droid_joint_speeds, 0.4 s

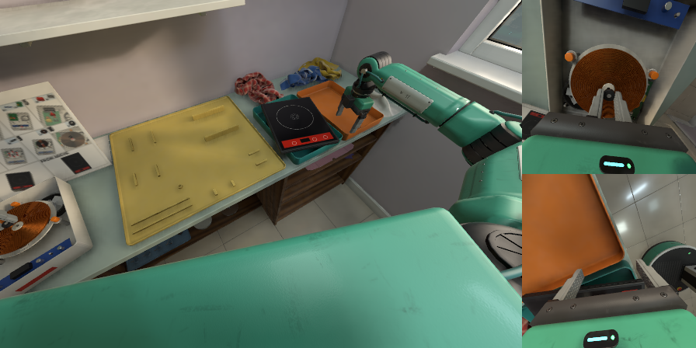R joints 68 61 -65 86 -101 94 108, 619 -468 886, 0 0 -100, -100 -7 0, 100. L joints 58 97 -69 100 -88 79 -144, 413 652 886, 0 0 -100, -55 83 0, 20. Torso joints 582. Base. Camera 123 -13 1361, 54 -11 -83, -20 -98 0

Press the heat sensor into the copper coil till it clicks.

[0.00, 0.00, 0.00, 0.00, 0.00, 0.00, 0.00, 0.09, -0.02, 0.00, -0.02, -0.01, 0.00, -0.03, 0.00, 1.00, 0.000, 0.000, 0.000, 0.000]
